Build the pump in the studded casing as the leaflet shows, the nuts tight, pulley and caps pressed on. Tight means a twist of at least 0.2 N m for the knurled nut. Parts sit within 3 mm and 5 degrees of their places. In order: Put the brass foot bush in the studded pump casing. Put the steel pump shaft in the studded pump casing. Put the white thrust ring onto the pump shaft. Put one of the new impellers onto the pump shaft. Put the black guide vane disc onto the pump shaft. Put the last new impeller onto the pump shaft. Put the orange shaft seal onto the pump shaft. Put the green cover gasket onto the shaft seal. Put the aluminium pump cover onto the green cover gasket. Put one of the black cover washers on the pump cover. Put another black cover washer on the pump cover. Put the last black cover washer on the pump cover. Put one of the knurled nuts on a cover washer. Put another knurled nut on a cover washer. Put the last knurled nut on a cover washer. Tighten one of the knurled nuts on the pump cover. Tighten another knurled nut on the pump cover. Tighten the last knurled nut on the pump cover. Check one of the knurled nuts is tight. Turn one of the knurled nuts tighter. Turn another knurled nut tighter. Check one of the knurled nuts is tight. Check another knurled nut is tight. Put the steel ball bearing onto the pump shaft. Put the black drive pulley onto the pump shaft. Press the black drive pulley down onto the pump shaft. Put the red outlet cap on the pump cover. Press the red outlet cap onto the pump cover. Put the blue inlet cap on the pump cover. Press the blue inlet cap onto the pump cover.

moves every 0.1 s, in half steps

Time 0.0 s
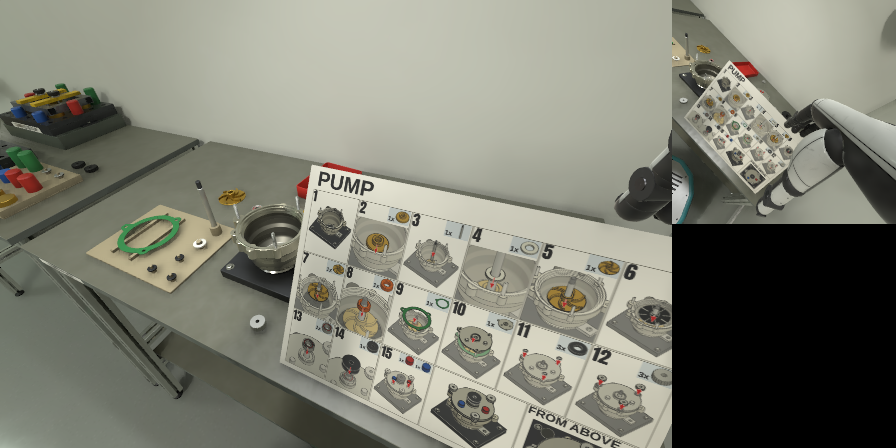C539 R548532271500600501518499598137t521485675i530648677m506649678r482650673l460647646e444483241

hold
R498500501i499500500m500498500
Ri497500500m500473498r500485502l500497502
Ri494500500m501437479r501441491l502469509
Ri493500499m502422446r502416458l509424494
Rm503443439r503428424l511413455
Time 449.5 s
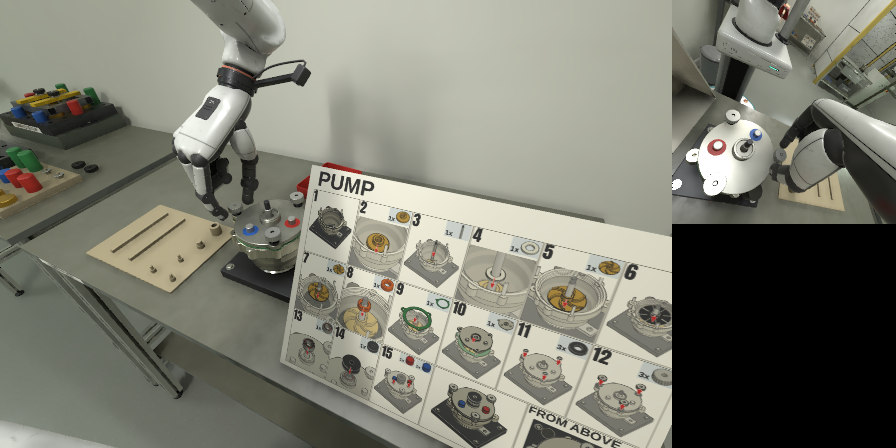C539 R449582366499600499438498422019t522538676i522595678m509561597r486557586l469557578e454475302

R501498497500496500500m500500504r500500504l502497505
R501498497500484500500m499500503r500500503l501498504
R501500497500470500500
R498500496500454500500m500500503r500500503l500500502
R498500496500442500500m500500503r500500503l500501502
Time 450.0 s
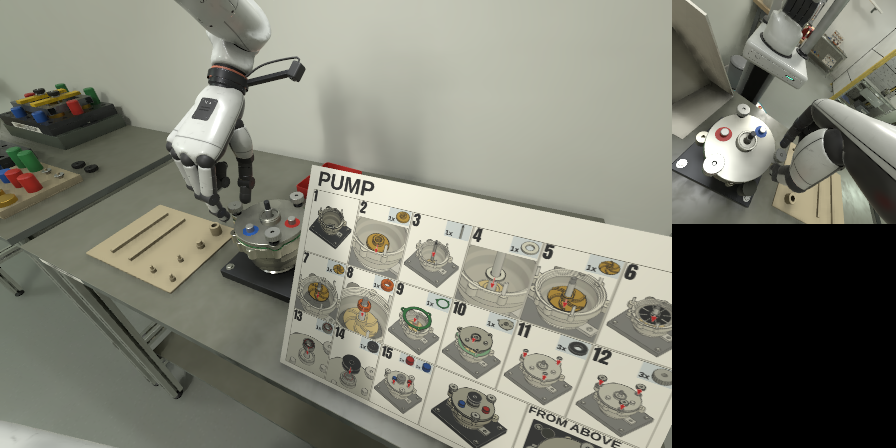C539 R449582366499600499462499407019t522538676i521596678m509560601r486557591l470555583e451476304

R499500498500438500500m500500503r500500503
R499500498499438498500m500501503
R499500498499438498500
R501498497501438497500m500501502
R502498499501438497500
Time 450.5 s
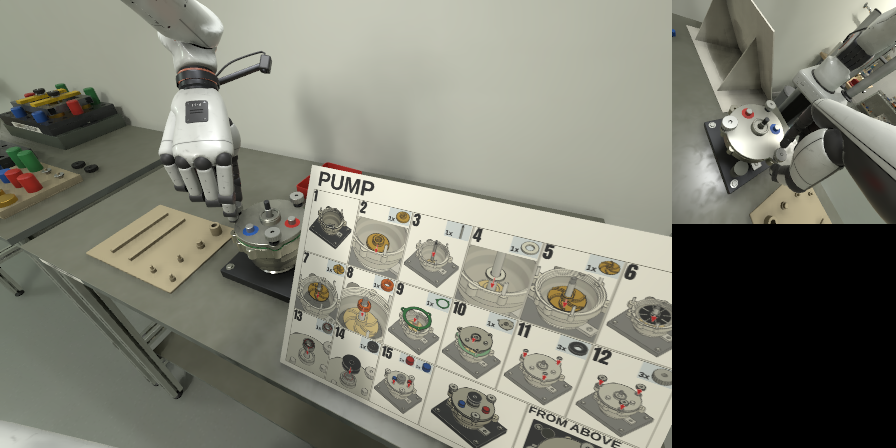C539 R450582365499600499521500402020t522538676i521596678m509561604r486557593l470556584e443475303

R501498497499438498500
R501498497499438498500
R500498496501438497500
R500498496501438497500
R501498497501438497500
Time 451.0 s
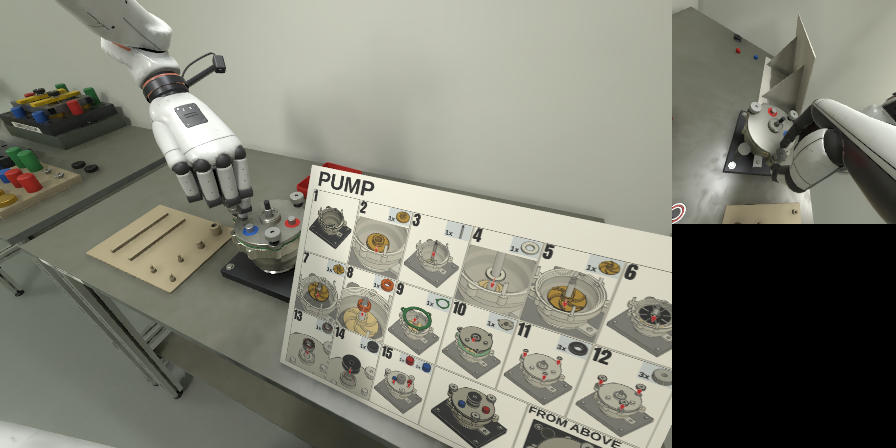C539 R450582365500600499573499432020t522538676i521595678m509561605r486557593l470556584e437469296

R502498499499438498500
R502498499500440500500
R501498497502440499500
R500496496502438499500
R500498496502438499500
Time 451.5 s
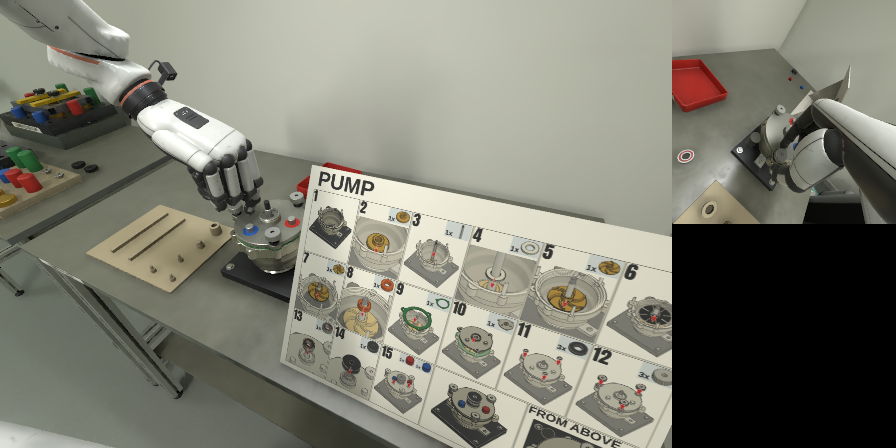C539 R450582365501600499599499484020t522538676i521595678m509561605r486557593l470556584e435461283

R501498497502438499500
R501498497502438499500
R501496497502438499500
R501496497503440501500
R501498497501440502500
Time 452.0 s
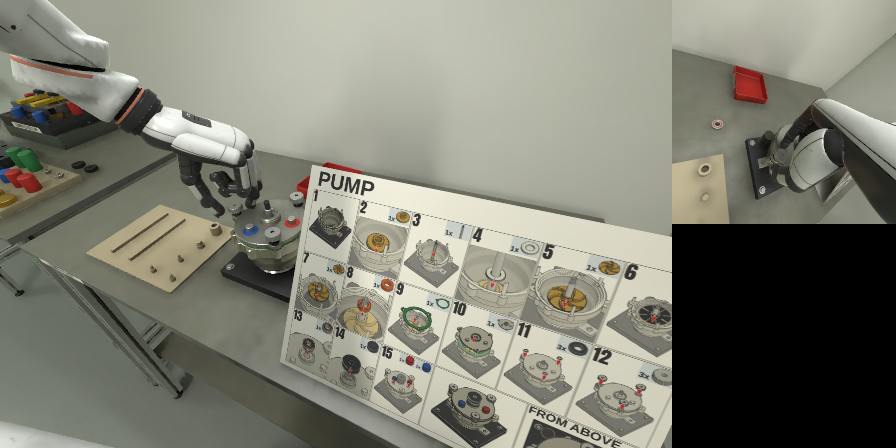C539 R450582365501600500590499543020t522538676i521595678m509561605r486557593l470556584e439455269

R501498497501440502500
R501496497503438501500
R502496495503438501500
R503496496503442501500
R503498496503456501500
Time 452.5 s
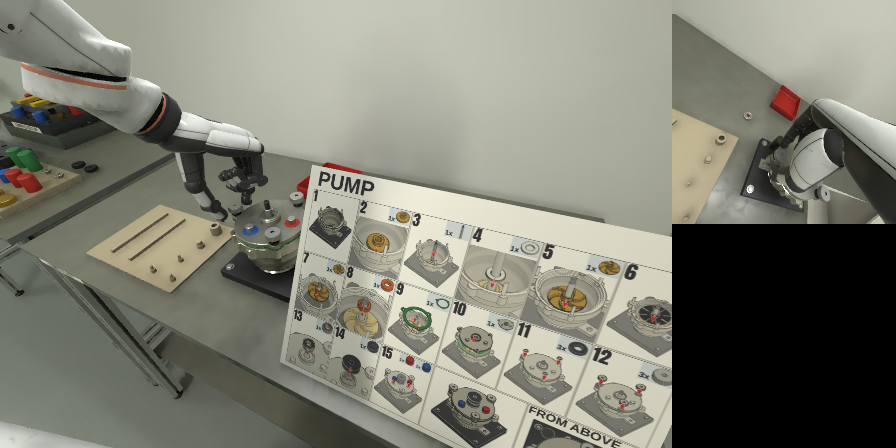C539 R451582366501600500553499585020t522538676i521595678m509561605r486557593l470556584e443452257

R504498498501470502500
R502496499501486502500
hold
hold
Rt500503501i501495500
Ri501494500
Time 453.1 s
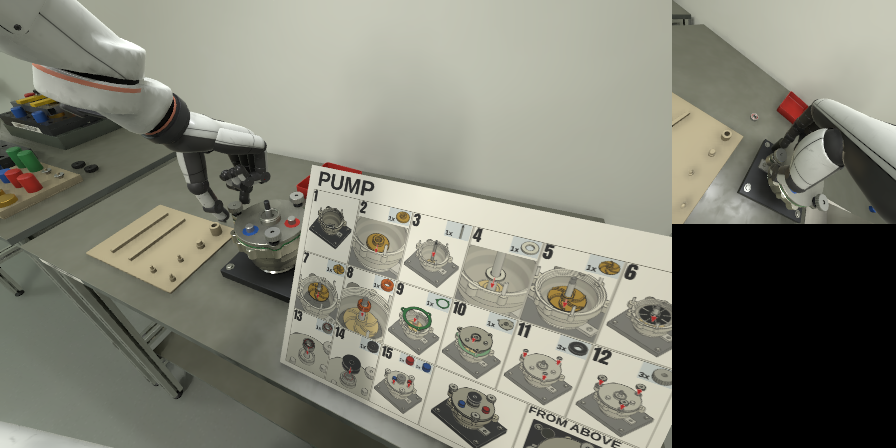C539 R450581366501600501544499590019t522538676i521594678m509561605r486557593l470556584e444451254

Rt500504500i501494500
Rt499506500i500494500
Ri500499500
Rt500505500
R501500497t500502499i500496499
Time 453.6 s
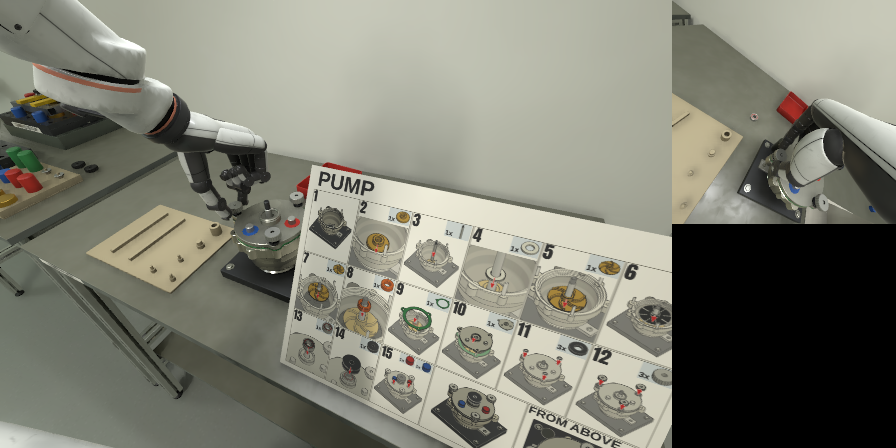C539 R451581366501600501544499590010t521545677i522589679m509561605r486557593l470556584e444451254

Rt501510497i502486496m500500498r500500498l500500498
Rt502519494i504477493m500499495r500500496l501500496
Rt503524492i505472490r500500496l501501496
R501498497500504500500t502524492m500500495r500500496l501501496
R501498497500514500500i504474491m500500495r500500496l501501497
R501500497500528500500r500501496l500501497
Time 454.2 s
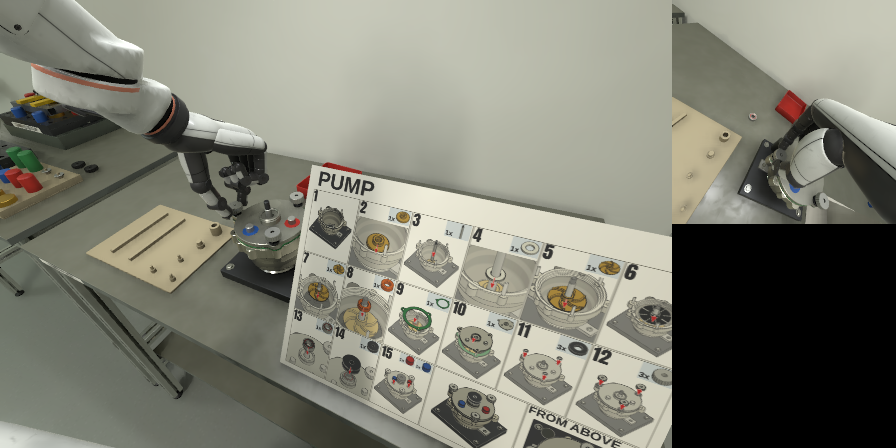C539 R451581366501600501549499587007t521546676i523587678m509561598r486557588l471557579e444451255

R501500497500544500500m500500496r500501496l500501497
R501498497500554500500m500500496r500501496l500501497
R501500497500558500500
R501500497497558499500t504524492m500501496r500501496l500501497
R501498497497556499500
